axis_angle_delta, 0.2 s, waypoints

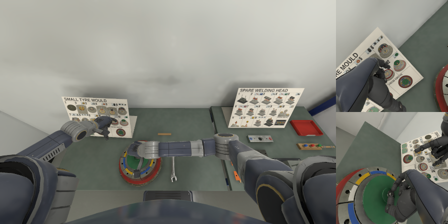R 275 178 127, 0 -1 -100, 35 94 -1, 6, tips 18 32 107, 18 61 108, 7 45 65, -10 42 57, -21 41 52. L 414 338 192, 0 0 -100, -98 17 0, 72, tips 15 12 123, 15 -105 123, 6 -44 74, -10 -40 66, -21 -39 60. Base. Head 0 56. Camera 104 3 830, 56 0 -83, 0 -100 0

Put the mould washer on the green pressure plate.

right position: 0.0 0.0 -0.9; rotation: 0.57 -0.25 0.78 0.3; gripper: 0.0; thumb: 0.0 0.3 -0.1; index: 0.1 -0.3 -0.2; middle: 0.0 0.0 0.0; ring: 0.0 0.0 0.0; little: 0.0 0.0 0.0
left position: 0.0 0.0 0.0; rotation: -0.73 0.61 -0.30 0.1; gripper: 7.2; thumb: 0.0 0.1 0.0; index: 0.0 0.0 0.1; middle: 0.0 0.0 0.0; ring: 0.0 0.0 0.0; little: 0.0 0.0 0.0
base: 0.0 0.0 0.0
